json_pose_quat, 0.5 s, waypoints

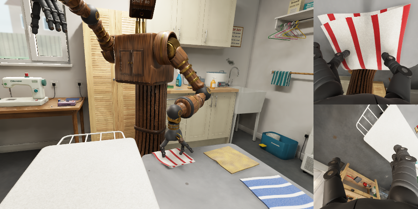R 676 13 1335, 0 0 -100, 0 100 0, 126, tips 0 -75 145, 23 74 147, 0 74 147, -23 74 147. L 311 389 758, -1 2 -100, 70 -72 -2, 79, tips 0 50 144, 23 -102 129, 0 -47 147, -23 -103 129. Camera 1039 666 1220, -86 -45 -24, -47 88 3
{"right": {"position": [0.676, 0.013, 1.335], "rotation": [0.000, -0.001, -1.000, 0.000], "gripper": 0.126, "thumb": [0.000, -0.075, 0.145], "index": [0.023, 0.074, 0.147], "middle": [0.000, 0.074, 0.147], "ring": [-0.023, 0.074, 0.147]}, "left": {"position": [0.311, 0.389, 0.758], "rotation": [0.010, -0.927, -0.376, 0.003], "gripper": 0.079, "thumb": [0.000, 0.050, 0.144], "index": [0.023, -0.102, 0.129], "middle": [0.000, -0.047, 0.147], "ring": [-0.023, -0.103, 0.129]}}

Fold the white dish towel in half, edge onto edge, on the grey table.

{"left": {"position": [0.294, 0.371, 0.755], "rotation": [0.010, -0.923, -0.384, 0.003], "gripper": 0.080, "thumb": [0.000, 0.050, 0.145], "index": [0.023, -0.103, 0.129], "ring": [-0.023, -0.102, 0.129]}}
